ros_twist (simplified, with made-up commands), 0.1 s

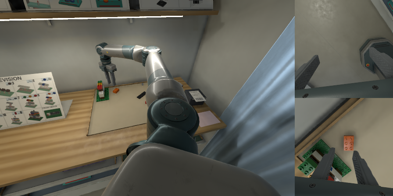R 569 -686 98, 1 0 -100, -97 26 -1, 46. L 495 489 425, 0 0 -100, 0 -100 0, 128. Base. Head -72 41. Camera 80 -81 578, 22 -72 -66, -95 -30 0

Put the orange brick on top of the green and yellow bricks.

right_twist: {linear: {x: -0.023, y: -0.016, z: -0.111}, angular: {x: 0.03, y: -0.07, z: 0.13}}
right_gripper: {position: 0.046}
left_twist: {linear: {x: -0.002, y: -0.004, z: 0.002}, angular: {x: 0.00, y: 0.00, z: 0.00}}
left_gripper: {position: 0.128}
cmd_vel: {linear: {x: 0.000, y: 0.000}, angular: {z: 0.00}}
head: {pan: 0.00, tilt: 0.00}
